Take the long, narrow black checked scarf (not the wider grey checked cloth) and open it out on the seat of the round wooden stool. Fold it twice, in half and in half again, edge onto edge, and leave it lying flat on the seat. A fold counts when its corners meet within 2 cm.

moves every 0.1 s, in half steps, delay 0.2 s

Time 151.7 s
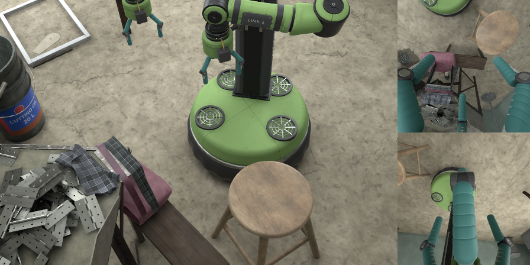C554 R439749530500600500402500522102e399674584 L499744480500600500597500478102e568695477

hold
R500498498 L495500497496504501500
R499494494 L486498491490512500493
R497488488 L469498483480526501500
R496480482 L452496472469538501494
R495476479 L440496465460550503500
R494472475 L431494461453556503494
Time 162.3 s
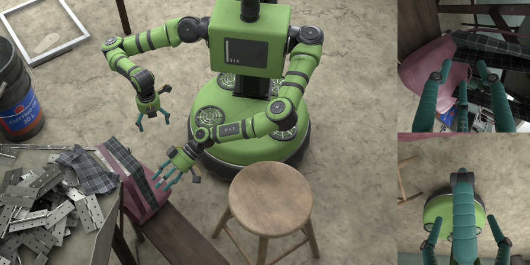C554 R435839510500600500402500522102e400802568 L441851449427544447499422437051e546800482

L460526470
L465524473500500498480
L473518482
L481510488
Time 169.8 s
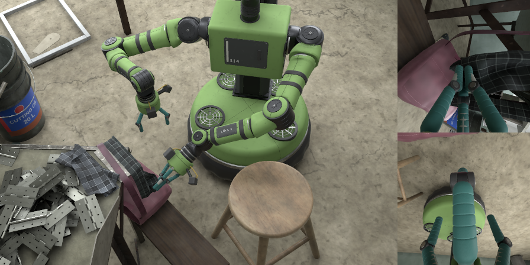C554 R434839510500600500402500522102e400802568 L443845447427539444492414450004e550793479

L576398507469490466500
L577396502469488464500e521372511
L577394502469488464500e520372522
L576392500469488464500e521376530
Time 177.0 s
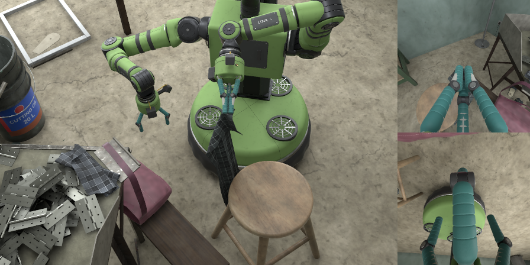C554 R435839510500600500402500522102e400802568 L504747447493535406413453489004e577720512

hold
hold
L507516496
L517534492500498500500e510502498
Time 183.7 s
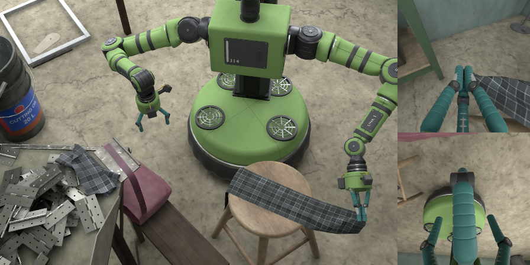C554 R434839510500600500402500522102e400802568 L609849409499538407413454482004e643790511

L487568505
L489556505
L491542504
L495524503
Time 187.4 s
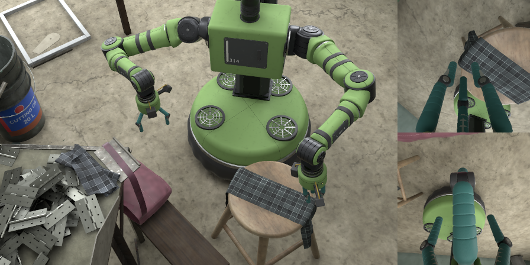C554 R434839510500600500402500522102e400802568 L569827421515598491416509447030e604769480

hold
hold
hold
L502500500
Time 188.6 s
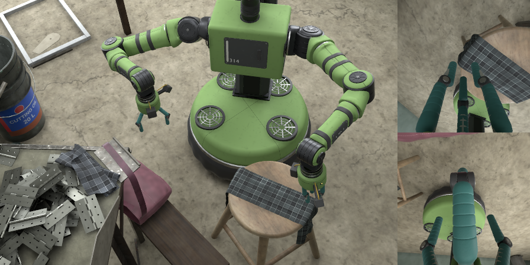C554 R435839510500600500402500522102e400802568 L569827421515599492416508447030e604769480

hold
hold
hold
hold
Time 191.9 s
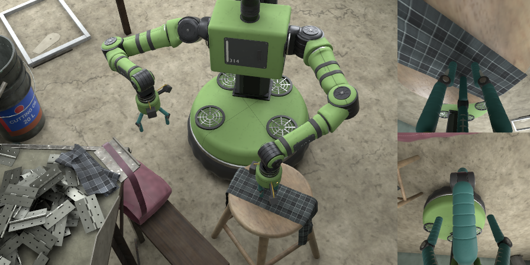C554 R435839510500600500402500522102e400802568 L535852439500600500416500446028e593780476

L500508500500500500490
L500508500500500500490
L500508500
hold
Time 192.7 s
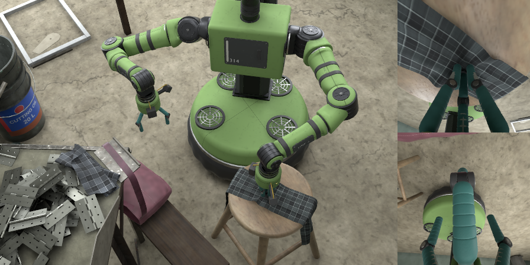C554 R435839510500600500402500522102e400802568 L535853439500600500416500445012e593780476

hold
hold
hold
hold
hold
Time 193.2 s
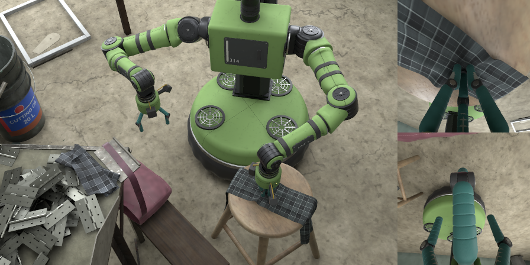C554 R435839510500600500402500522102e400802568 L535853439500600500416500445012e593780476

hold
hold
hold
hold
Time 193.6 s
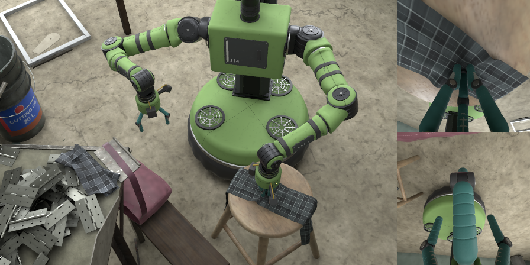C554 R435839510500600500402500522102e400802568 L535853439500600500416500445012e593780476

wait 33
L500508502502500500495
hold
L500508502
hold
L500508500500500500495
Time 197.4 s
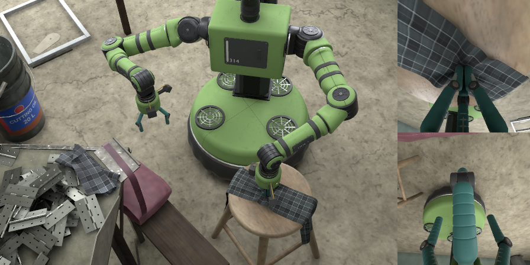C554 R434839510500600500402500522102e400802568 L535853439500600500416500445005e593780476

hold
hold
L500508502
hold
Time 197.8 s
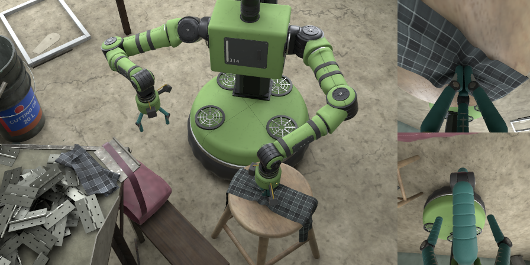C554 R435839510500600500402500522102e400802568 L535853439500600500416500445004e593780476

hold
hold
hold
hold
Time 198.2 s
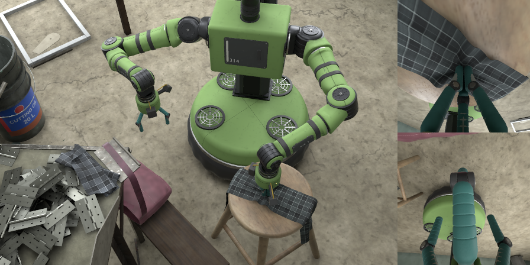C554 R435839510500600500402500522102e400802568 L535853439500600500416500445004e593780476

hold
hold
hold
hold
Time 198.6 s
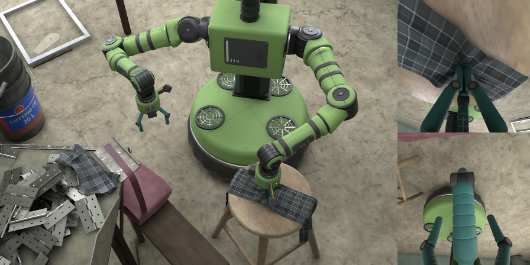C554 R435839510500600500402500522102e400802568 L535853439500600500416500445004e593780476

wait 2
L499492502
L495474503
L489442507500502500500e497464503
L485412508
L480392511500504500500
L478384511502504500500
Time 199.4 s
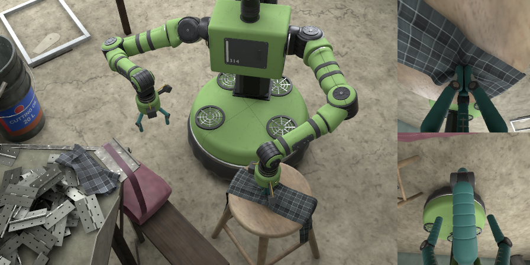C554 R435839510500600500402500522102e400802568 L534847440500600500416500446004e593776476

L474378512502504500500
L471378515e476442510
L467378518500502500500e470438511
L462380521e464440515
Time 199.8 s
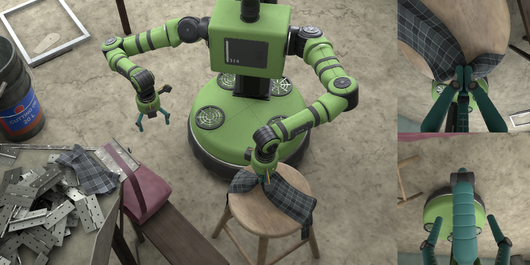C554 R435839510500600500402500522102e400802568 L530828442500600500415500448004e590767477

L460382522e458444514
L456384523e453446517
L457384525e447446519
L455386525e442448522
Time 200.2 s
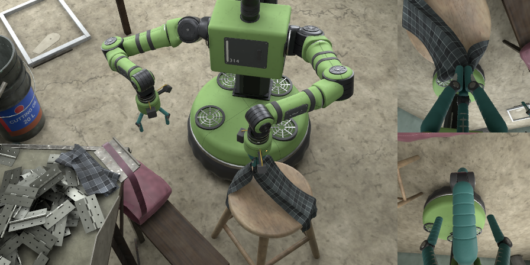C554 R435839510500600500402500522102e400802568 L524807445500600500415500448004e583757480

L447394529e434452526
L440404533e426456528
L427418540e417464532
L417432547e409470534
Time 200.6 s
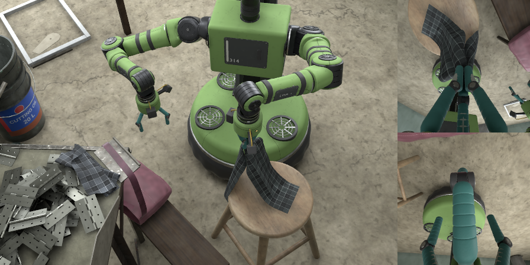C554 R435839510500600500402500522102e400802568 L516788450500600500415500448004e572748484

L411448550e406478537
L413458548e406484539
L427470540e421490537
L445478529
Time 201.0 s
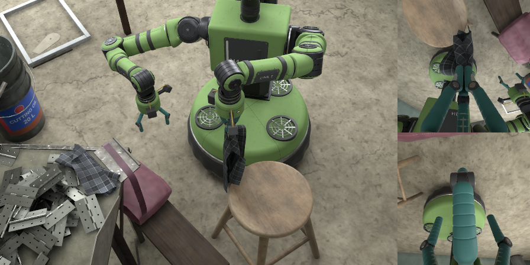C554 R434839510500600500402500522102e400802568 L502776457500600500415500448004e557744490

L469488518
L485494508
L496498501
hold
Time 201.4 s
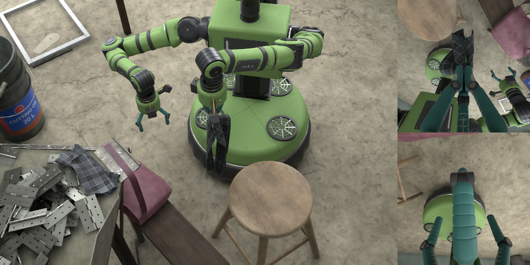C554 R434839510500600500402500522102e400802568 L493773462500600500415500448004e549743494

hold
hold
hold
hold
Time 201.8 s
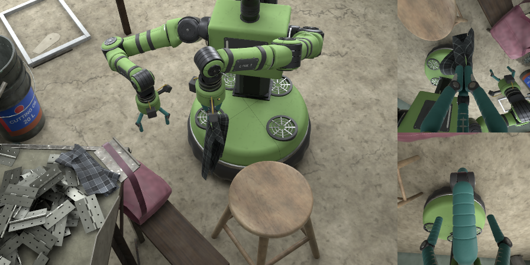C554 R434839510500600500402500522102e400802568 L492773462500600500415500448004e548743494

L498500500
hold
hold
hold
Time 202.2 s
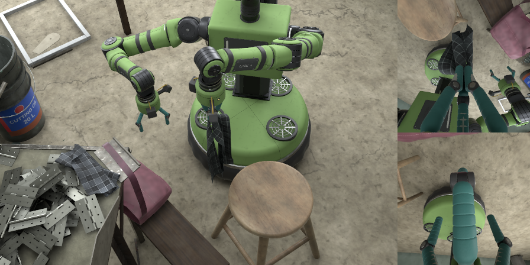C554 R434839510500600500402500522102e400802568 L492773462500600500415500448004e548743494

hold
hold
hold
hold
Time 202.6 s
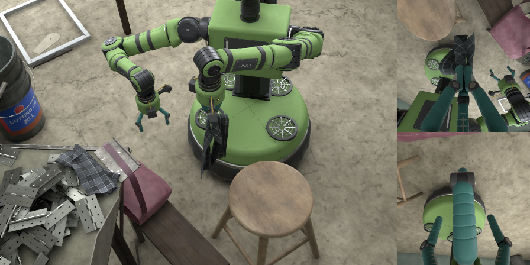C554 R434839510500600500402500522102e400802568 L492773462500600500415500448004e548743494

hold
hold
hold
hold
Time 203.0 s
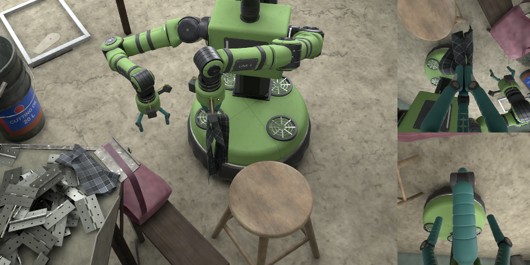C554 R435839510500600500402500522102e400802568 L492773462500600500415500448004e548743494

hold
hold
hold
hold
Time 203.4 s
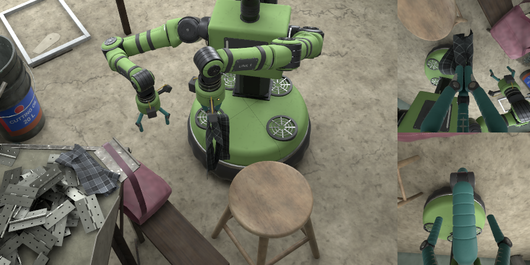C554 R435839510500600500402500522102e400802568 L492773462500600500415500448004e548743494

hold
hold
hold
hold
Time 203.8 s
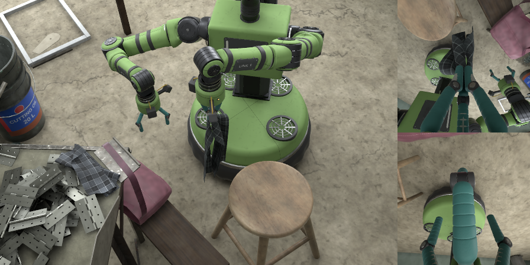C554 R435839510500600500402500522102e400802568 L492773462500600500415500448004e548743494

hold
hold
hold
hold
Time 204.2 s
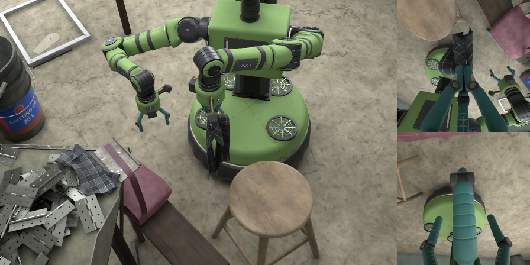C554 R435839510500600500402500522102e400802568 L492773462500600500415500448004e548743494

hold
hold
hold
hold
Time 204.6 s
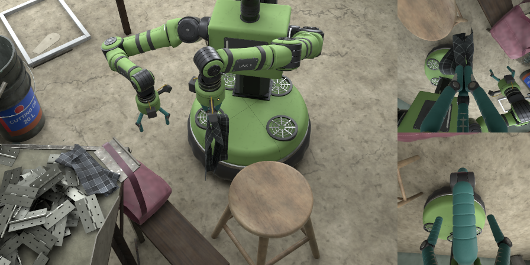C554 R435839510500600500402500522102e400802568 L492773462500600500415500448004e548743494

hold
hold
hold
hold
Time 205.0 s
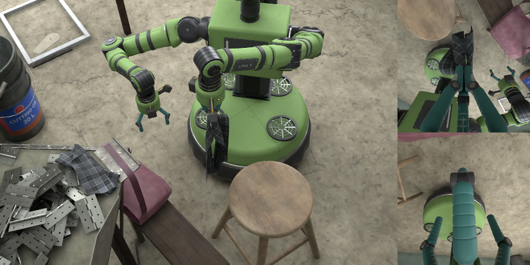C554 R435839510500600500402500522102e400802568 L492773462500600500415500448004e548743494

hold
hold
hold
hold
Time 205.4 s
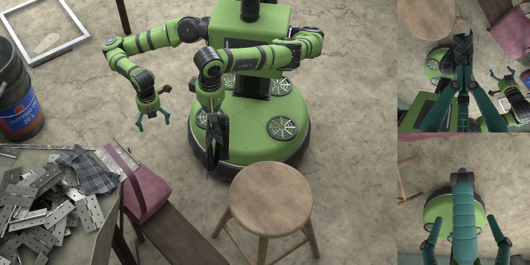C554 R435839510500600500402500522102e400802568 L492773462500600500415500448004e548743494

hold
hold
hold
hold
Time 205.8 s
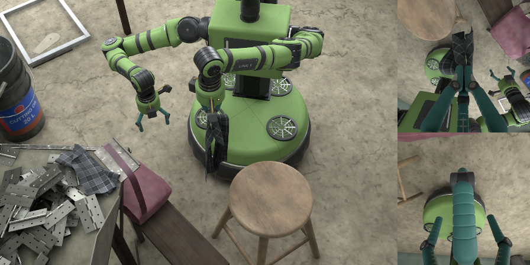C554 R435839510500600500402500522102e400802568 L492773462500600500415500448004e548743494

hold
hold
hold
hold
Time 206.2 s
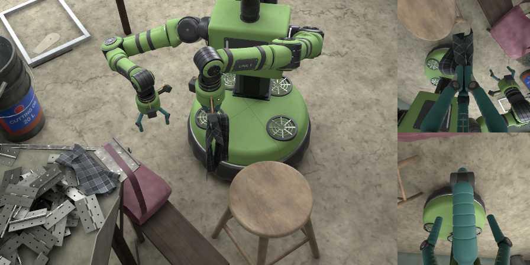C554 R435839510500600500402500522102e400802568 L492773462500600500415500448004e548743494

hold
hold
hold
hold
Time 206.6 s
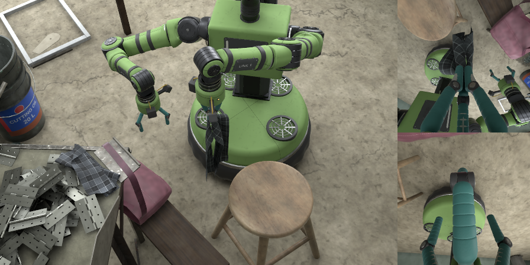C554 R435839510500600500402500522102e400802568 L492773462500600500415500448004e548743494

L505508497491500504500
L513516493482500510500
L524526488469500518500
L533532484462500523500
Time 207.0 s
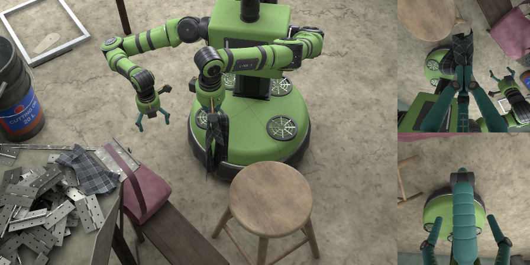C554 R434840510500600500402500522102e400802568 L493774462498600496415496448004e553743493

L548534478460500524500
L564532468464502521500e632500485
L584526457475502514500e625510491
L601520447485502508500e614518495
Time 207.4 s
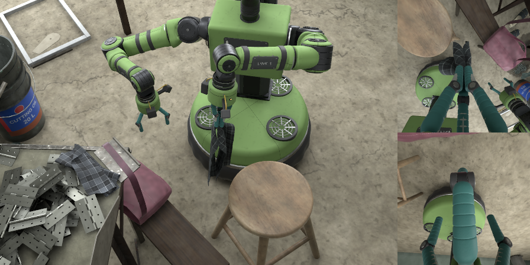C554 R434839510500600500402500522102e400802568 L500779458485595474417474451003e575742488

L612520443e606530495
L615524438499502502500e600536499
L613534438503502505500e597544500
L609546439504504507500
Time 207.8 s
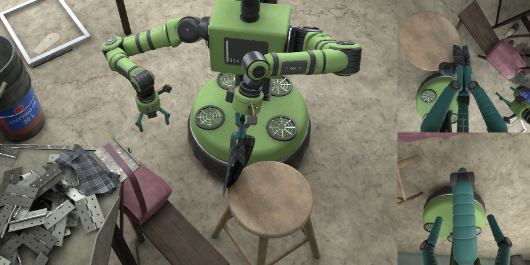C554 R434839510500600500402500522102e400802568 L518783449481593468418467454003e594746487

L605556442506504509500
L604564444506504509500
L602566445506504509500
L600566445507502504500e560552512
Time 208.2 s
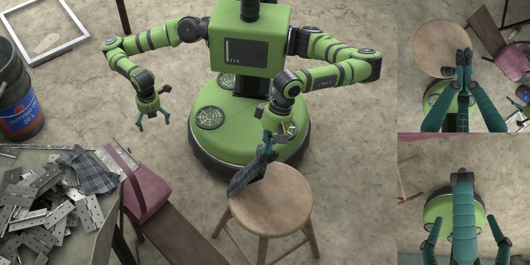C554 R435839510500600500402500522102e400802568 L536791438475593471418464455003e610756488

L596566446508502498500e541540509
L593564449508500492500e524530505
L587564452509498486500e510526498
L585564453510496481500e498522492
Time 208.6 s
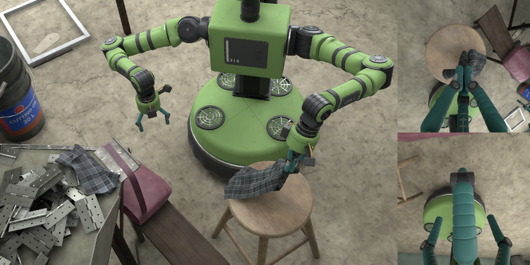C554 R435839510500600500402500522102e400802568 L553803429474594476418466455003e618763489

L582562454510496481500e493520489
L576558457508496482500e489516486
L563548464506496484500
L549538474505498486500
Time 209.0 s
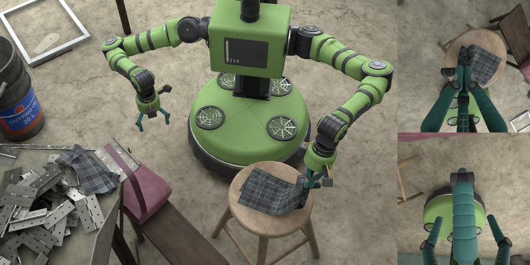C554 R435839510500600500402500522102e400802568 L567813421484597481416477451003e617767488

L531522482
L515512492501500496500
hold
hold
